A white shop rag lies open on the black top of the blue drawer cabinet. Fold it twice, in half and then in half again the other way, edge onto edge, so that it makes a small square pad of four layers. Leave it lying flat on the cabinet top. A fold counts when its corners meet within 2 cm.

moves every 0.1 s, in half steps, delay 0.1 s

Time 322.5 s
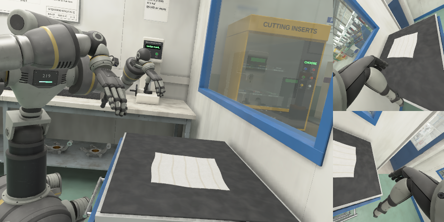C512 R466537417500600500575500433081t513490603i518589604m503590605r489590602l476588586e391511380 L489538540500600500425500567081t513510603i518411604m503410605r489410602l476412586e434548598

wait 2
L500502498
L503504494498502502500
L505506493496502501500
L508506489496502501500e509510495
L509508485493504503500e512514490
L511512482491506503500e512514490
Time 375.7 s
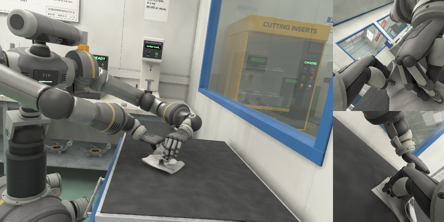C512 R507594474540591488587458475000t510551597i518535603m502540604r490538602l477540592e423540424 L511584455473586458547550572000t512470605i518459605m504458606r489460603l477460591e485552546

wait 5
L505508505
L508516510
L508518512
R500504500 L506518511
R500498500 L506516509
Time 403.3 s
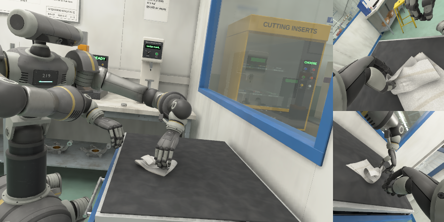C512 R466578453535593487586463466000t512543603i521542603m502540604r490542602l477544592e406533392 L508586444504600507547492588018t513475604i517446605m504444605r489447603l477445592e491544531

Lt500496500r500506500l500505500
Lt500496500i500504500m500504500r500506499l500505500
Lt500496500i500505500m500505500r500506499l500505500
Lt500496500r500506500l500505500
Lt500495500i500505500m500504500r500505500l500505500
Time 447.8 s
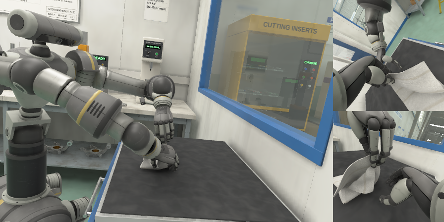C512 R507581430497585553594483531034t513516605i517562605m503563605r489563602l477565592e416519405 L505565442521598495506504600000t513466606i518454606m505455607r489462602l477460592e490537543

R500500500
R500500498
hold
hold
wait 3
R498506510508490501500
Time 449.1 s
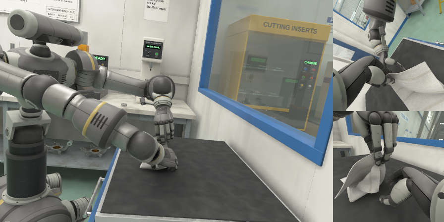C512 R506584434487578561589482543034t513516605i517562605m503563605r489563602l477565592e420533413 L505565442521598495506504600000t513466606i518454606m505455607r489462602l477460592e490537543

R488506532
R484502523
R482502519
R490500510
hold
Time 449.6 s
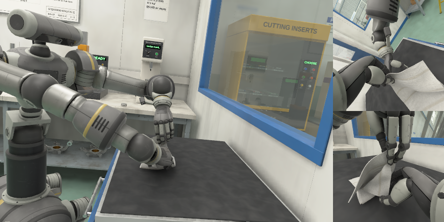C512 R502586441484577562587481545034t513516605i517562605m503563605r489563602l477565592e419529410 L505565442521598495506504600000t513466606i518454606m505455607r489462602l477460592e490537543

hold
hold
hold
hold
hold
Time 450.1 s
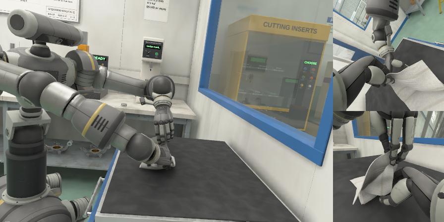C512 R502585441484577562587481545034t513516605i517562605m503563605r489563602l477565592e419528409 L505565442521598495506504600000t513466606i518454606m505455607r489462602l477460592e490537543

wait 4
Rt500502500i500498500m500498500r500499500l500499500
Rt500505500i500495500m500495500r500495500l500495500
Rt500505500i500494500m500495500
Rt500505500i500494500m500495500r500495500l500495500
Rt500505500i500494500m500495500r500495500l500495500
Rt500505500i500494500m500495500r500495500l500495500
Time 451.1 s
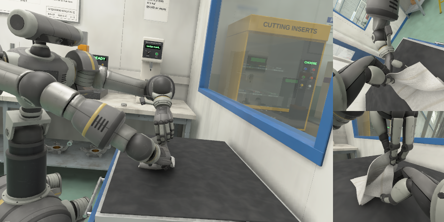C512 R502586441484577562587481545023t513521605i517556606m503557605r489557602l476560592e419528409 L505565442521598495506504600000t513466606i518455606m505455607r489462602l477460592e490537543

Rt500505500i500494500m500495500r500495500l501495500
Rt500505500i500494500m500495500r500495500l501494500
Rt500505500i500494500m500495500r500495500l500494500
Rt500505500i500494500m500495500r500495500l500495500
Rt500505500i500493500m500495500r500495500l500495500
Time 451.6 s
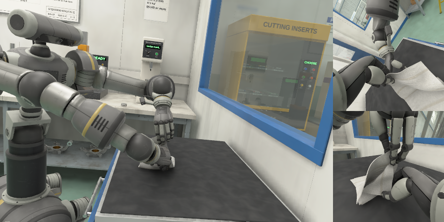C512 R502586441484577562587481545007t513529605i517547606m503549605r489550602l477551592e419528409 L505565442521598495506504600000t513466606i518455606m505455607r489462602l477460592e490537543

Rt500505500i500493499m500495500r500495500l500494500
Rt500506500i500493498m500494500r500495500l500494500
Rt500506500m500494500r500495500l500494500
Rt500508499m500494499r500495500l501495500
Rt500509498i500496499m500498499r500495500
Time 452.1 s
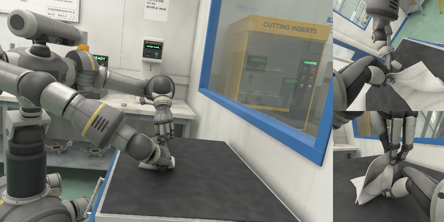C512 R502586441484577562587481545000t513532606i518542606m503542606r489543602l476543592e419528409 L505565442521598495506504600000t513466606i518454606m505455607r489462602l477460592e490537543

Rt501514495i499492497m500497498
Rt502521492i499489495m501495497
Rt502523490i498487494m501494496
Rm501494497
Ri496488495
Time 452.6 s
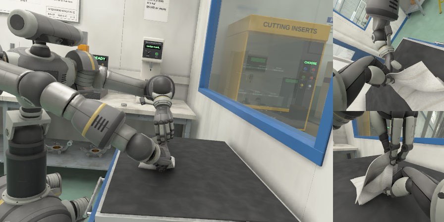C512 R502586441484577562587481545000t512537605i520541605m504541605r489538602l477540592e419528409 L505565442521598495506504600000t513466606i518454606m505455607r489462602l477460592e490537543

hold
hold
Rt502519492i494490495
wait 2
R496498499 L501500504500502502500
R490494500496502499500 L504500511497502504500
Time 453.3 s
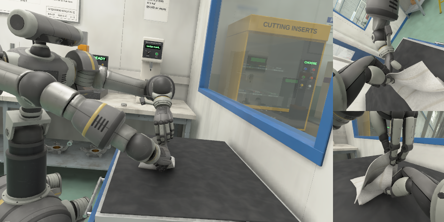C512 R502585441484577562587481545000t512538604i522540605m504541605r489538602l477540592e419528409 L504565442520598495506504600000t513466606i518454606m505455607r489462602l477460592e490537543

R483490503486510498500 L509500518495500505500
R477486506476516496500 L510502524495500505500
R472482509473518493500 L511504528493500505500
R472482511473518493500 L515504529493500507500
R471484515472518495500t503518492 L519504530493500507500
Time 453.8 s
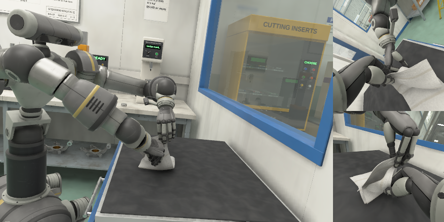C512 R497582443494587549592485537000t511538604i522540605m504541605r489538602l477540592e413512402 L506566447515598490507509599000t513465606i519454607m505454607r489462602l477460592e488537549

R470484519472518495500 L523506531493500505500
R469486527473518493500 L525508529493500505500
R470488531473516493500 L526506527493500505500
R474490534473516493500 L526508527495498503500
R478492535477514494500 L526508525495498503500
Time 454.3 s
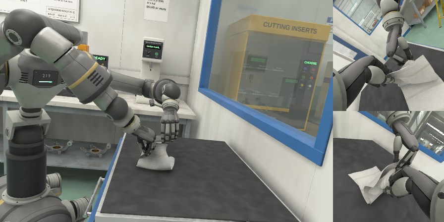C512 R491577448505597525597489523000t514538604i524546606m504541605r489538602l477540592e410490408 L509568454507598483508516598000t514464605i520453607m505454608r489462602l477460592e485537557

R482496523486506498500e498476522 L523504516496498499500
Re494502487 L517502505
Le500492502
Re493518468
R492502509500496498500e491524460
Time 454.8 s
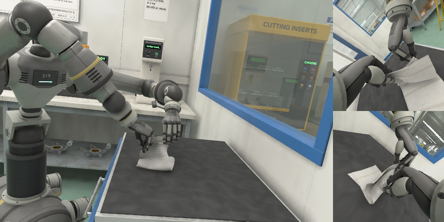C512 R490576450508599515598489518000t516540604i524548607m504538604r489538602l477540592e411484415 L510569456505598481508519598000t514464605i520453607m505454608r489461602l477460592e484536559

Re492530456
Re488532453
Re487544445
Re484556440 L513498504
Re485568438
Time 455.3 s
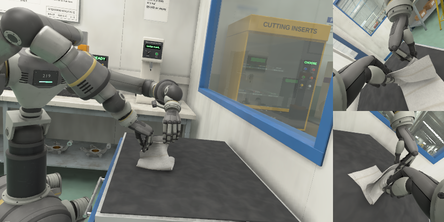C512 R489576451508599515598490518000t516540604i525548607m504538604r489538602l477540592e409490406 L510569456505598481508519598000t514464605i520453607m505454608r489461602l477460592e484536559

Re482576440
Re484584444
Re482588452
Re482592462
Re483594473
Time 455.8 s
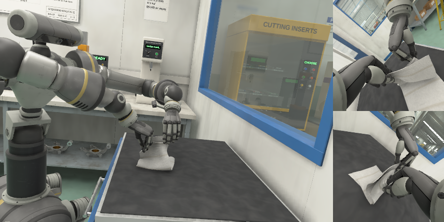C512 R489576451507599515598490518000t516540604i525548607m504538604r489538602l477540592e406509393 L510569456505598481508519598000t514464605i520453607m505454608r489461602l477460592e484536559

Re483596481
Re484598487
R493504507498498498500e490584498 L516502503500498498500
R490500523487506496500e508540514 L518504511496498499500
R489496539477514494500e526502527 L521506520493498503500
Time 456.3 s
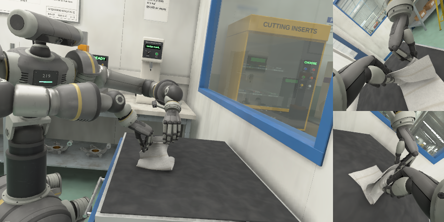C512 R489577451508599513598490517000t516540604i525548607m504538604r489538602l477540592e403533389 L510569456504598481508519598000t514464605i520453607m505454608r489461602l477460592e484536559

R490496547473516493500 L522508522493498503500
R492502545475514493500 L521510518493498503500
R493502539477512492500 L520508514494498501500
R493502537483508493500 L518506513494498501500
R492502531491502496500e516508523 L517504509494498499500
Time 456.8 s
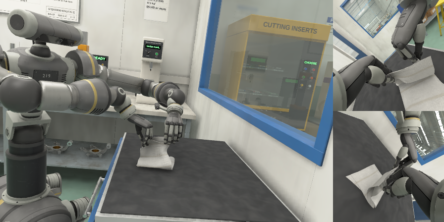C512 R489576459513598487599487503000t516541604i525550607m504537604r489538602l477540592e412531399 L511572461498597475507525597000t514464605i520453607m505454608r489461603l477460592e482536563

R492504523e506518511 L517504505
L516502501498496498500
hold
hold
R492500513
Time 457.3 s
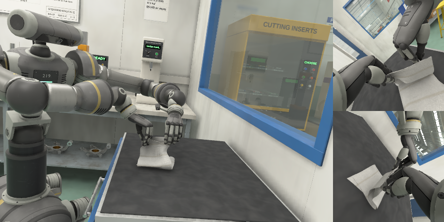C512 R489576461514598483599487501000t516541604i525550607m504537604r489538602l477540592e414532403 L511572462496596474506526596000t514464605i520453607m505454608r489461603l477460592e481536565

R494500513
R501500514
R507500518
R511502520
R510504522
R506506523 L509500497
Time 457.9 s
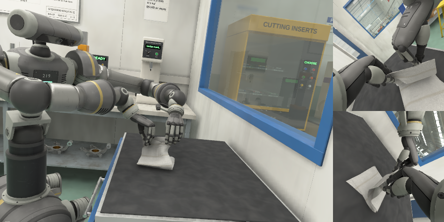C512 R492576463514598484599487502000t515541604i525549607m504537604r489538602l477540592e416532405 L512572462497596474506526596000t514464605i519453607m505454608r489461603l477460592e481536565

R502506521
R499504516
hold
hold
R496502511502496500500
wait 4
R498502514t499514493m500499499r500501500l499500500
Rt498503498i493491497m499507501r499507501l499504500
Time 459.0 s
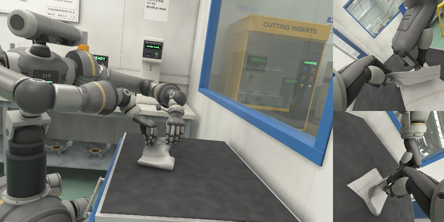C512 R493577465514598484599487502000t515541604i525549607m504537604r489538602l477540592e417533407 L513572462497596474506526596000t514464606i519454607m505453608r489461602l477460592e481536565

R495502515t498485501i494504499m499519503r499518501l498515501
R493502515t498476501i494513499m499524503r499522500l499522501
R492502513t498476500i498515498m500517501r500516500l500518500
R490504508i498513498m500511499r502508499
R487504506t499494500i499505499r501505499l502506499
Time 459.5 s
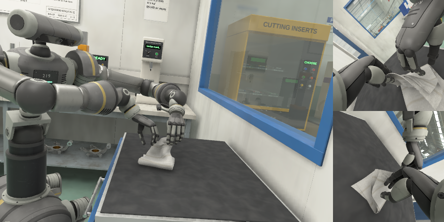C512 R492577467514598484599487504025t513521605i518558606m503559606r488559603l475559593e417533407 L513572462498596473506527596000t513464605i519453607m505454608r489462602l477460592e482536564

R485504503502498500500l501504499
R485502503504494501500
R483500505504488501500t500501500
R481500505506486499500
R481500505506488499500
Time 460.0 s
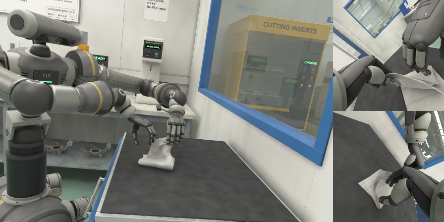C512 R488578469514598487599487508036t512515605i517564605m503563605r489563602l477565592e416534405 L513572462498596473506527596000t513464605i519453607m505454608r489462602l477460592e482536564

R481498503506488501500
R481494503504486501500
R482488501506480503500
R484482497507472505500
R492474497507468507500
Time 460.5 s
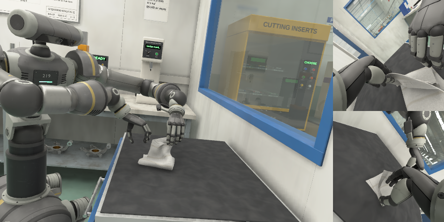C512 R483577470515599494597487522036t512515605i517564605m503563605r489563602l477565592e412533399 L513572462498596473506527596000t513464605i519453607m505454608r489462602l477460592e482536564

R501468494507468507500
R509468494509466506500
R513470494509468506500
R511480496506482503500
R504494499502494500500
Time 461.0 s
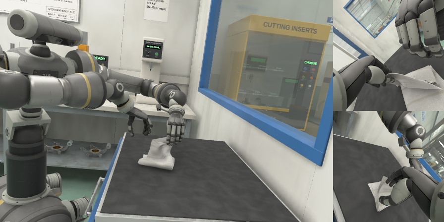C512 R483569469509599506586489549036t512515605i517564605m503563605r489563602l477565592e408528394 L513572462498596473506527596000t513464605i519453607m505454608r489462602l477460592e482536564

hold
hold
hold
R502500502498498500500 L500500498502502500500
R506500503494498499500 L501498494504504499500
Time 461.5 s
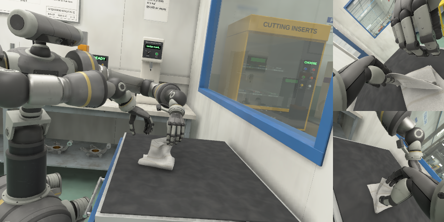C512 R484568468509599507585489552036t512515605i517564605m503563605r489563602l477565592e408527394 L513572462498596473506527596000t513464605i519453607m505454608r489462602l477460592e482536564

R511500506492496499500 L502496490511506498500
R517498509488494498500 L502494486514506499500
R518498511486494498500 L501494484516508499500
R516498511488494498500 L501494484517508497500
R515500509491494496500 L500494486517508497500
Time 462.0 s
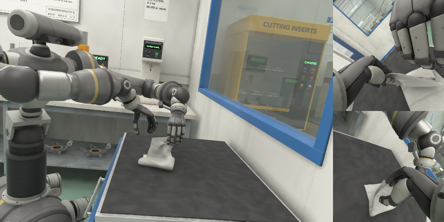C512 R487568471510599498582493557036t512515605i517564605m503563605r489563602l477565592e412525398 L514571459498599485512515598000t513464605i519453607m505454608r489462602l477460592e485537558

R515498507491496496500 L500496488514506499500
R511498506492498499500 L501498492508504499500
R506500503496498499500 L501496496504502499500
R502500502 L500498498
hold
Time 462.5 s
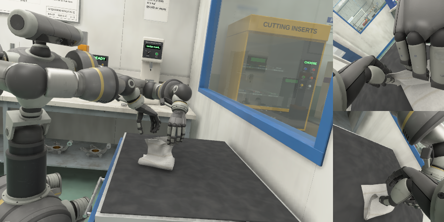C512 R490567472512599492580495560036t512515605i517564605m503563605r489563602l477565592e415523402 L514570457500600494516506599000t513464605i519453607m505454608r489462602l477460592e487537551

hold
hold
hold
hold
hold
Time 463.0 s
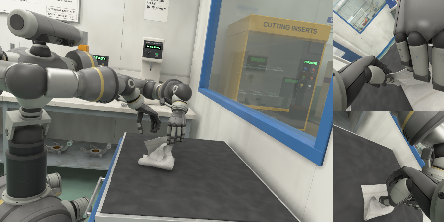C512 R490567472512599492580495560036t512515605i517564605m503563605r489563602l477565592e415523402 L514570457500600494516506599000t513464605i519453607m505454608r489462602l477460592e488537551

hold
hold
hold
hold
hold
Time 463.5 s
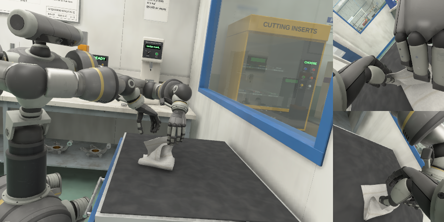C512 R490567472512599492580495560036t512515605i517564605m503563605r489563602l477565592e415523402 L514570457500600494516506599000t513464605i519453607m505454608r489462602l477460592e488537551

hold
hold
hold
hold
R499500496502508500500t500497500i500503500m500504500r500504500l500504500
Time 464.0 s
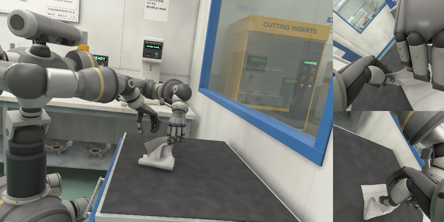C512 R490567472512599492580495560036t512515605i517564605m503563605r489563602l477565592e415523402 L514570457500600494516506599000t513464605i519453607m505454608r489462602l477460592e488537551

R497498493506516499500t500494500i500506500m500506500r500507500l501505500
R496496489511522498500
R494496487514530499500l500503500
R493496484514534499500l500502500
R495496485514534499500
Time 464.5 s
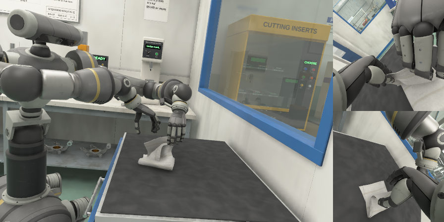C512 R489567469512599498590490541047t512510605i517569605m503569605r489570602l477571592e413524400 L514570457500600494516506599000t513464605i519453607m505454608r489462602l477460592e488537551

R495496485514532499500l500501500
R495498485514532499500
R495498485514532499500
R497496485514534499500
R497498485516534499500
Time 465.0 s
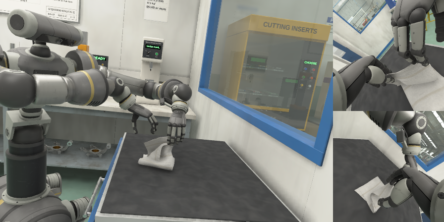C512 R488565465515599508598484510048t512509605i517569605m503569605r489570602l477572592e410528396 L514570457500600494516506599000t513464605i519453607m505454608r489462602l477460592e488537551

R497500485514534499500
R499500486514532499500
R499500486514532499500
R499502486514534499500
R500502486514534499500e499524506
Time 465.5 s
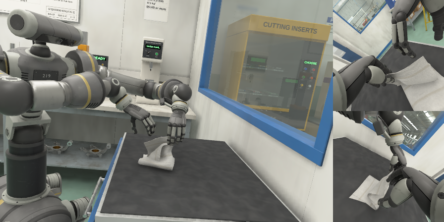C512 R487565462520597517596484476048t512509605i517569605m503569605r489570602l477572592e409532395 L514570457500600494516506599000t513464605i519453607m505454608r489462602l477460592e488537551

R500506488514532499500
R502508488514532499500
R502510488514532499500
R504512491514532499500
R503514492514534499500
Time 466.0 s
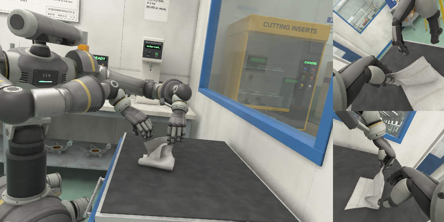C512 R488567458528593523583489445048t512509605i517569605m503569605r489570602l477572592e409538397 L514570457500600494516506599000t513464605i519453607m505454608r489462602l477460592e487537551

R503516492514534499500
R505516495514532499500e508510514
R507518497514532499500e512498512
R508522499513528498500e512502514 L500500500
R508526501510522500500e510502514
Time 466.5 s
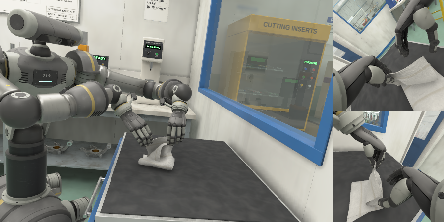C512 R490572457537589525562497421048t512509605i517569605m503569605r489570602l477572592e411542401 L514570457500600494516506599000t513464605i519453607m505454608r489462602l477460592e488537551

R511532504506514501500e510494514
R515534507e510498514
R513526506
R507518505
hold
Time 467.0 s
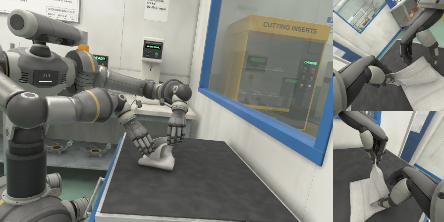C512 R493579458539589526555500416048t512509605i517569605m503569605r489570602l477572592e413542404 L514570457499600494516506599000t513464605i519453607m505454608r489462602l477460592e488537551

R500502500
hold
hold
R502500502500500498500t500501500i500498500m500498500r500498500l500498500
R505498507t500504500i500495500m500495500r500495500l500495500
R506498513l500495500
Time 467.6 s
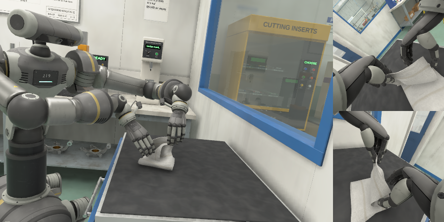C512 R493580459539588526555500416047t512509605i517569605m503569605r489570602l477571592e413543405 L514570457500600494516506599000t513464605i519453607m505454608r489462602l477460592e488537551

R505498515t500505500i500495500m500495500r500495500l500495500
R503498515t500504500i500495500m500495500r500495500l500495500
R503496515t500504500i500495500m500495500r500495500l500495500
R505496515t500504500i500495500m500495500r500495500l500495500
R505498515t500505500i500495500m500495500r500495500l500495500
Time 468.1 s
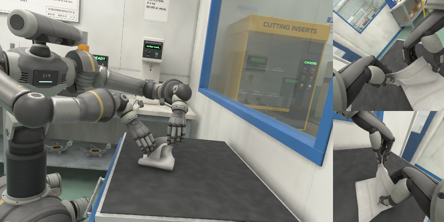C512 R495579463539588526555500416033t513516605i517561605m503561605r489562602l477563592e415543408 L514570457500600494516506599000t513464605i519453607m505454608r489462602l477460592e488537551

R506498513t500505500i500495500m500495500r500495500l500495500
R505498509t500505500i500495500m500495500r500495500l500495500
R504498503t500505500i500495500m500495500r500495500l500495500
R505500497t500505500i500494500m500495500r500495500l500495500
R505500495t500505500i500494500m500495500r500495500l500495500
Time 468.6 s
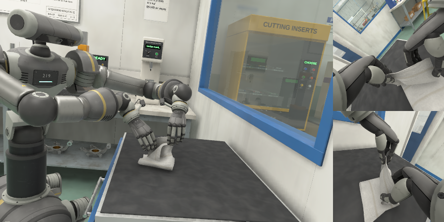C512 R496579465539588526555500416018t513522605i517553606m503553605r489554602l477555592e417542411 L514570457500600494516506599000t513464605i519453607m505454608r489462602l477460592e488537551

R503500494t500506500i500494500m500495500r500495500l500495500
R503500494t500506500i500494500m500495500r500495500l500495500
R503500494t500506500i500494500m500495500r500495500l500495500
R503500494t500506499i500494499m500495500r500495500l500495500
R503500496t500506500i500493499m500495500r500495500l500495500
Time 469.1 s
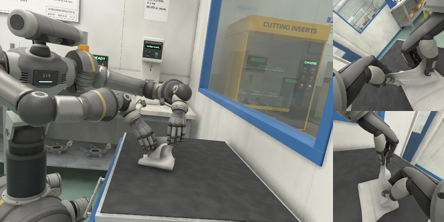C512 R497579464540588526555500416003t513530605i517545606m503546605r489547602l477548592e417542410 L514570457500600494516506599000t513464605i519453607m505454608r489462602l477460592e488537551

Rt500506500i500494498m500495500r500495500l500495500
R500500500t500506500m500494500r500495500l500495500
Rt500509499r500495500l501496500
Rt501512496m501497498
Rt502524491i499489496m501494496
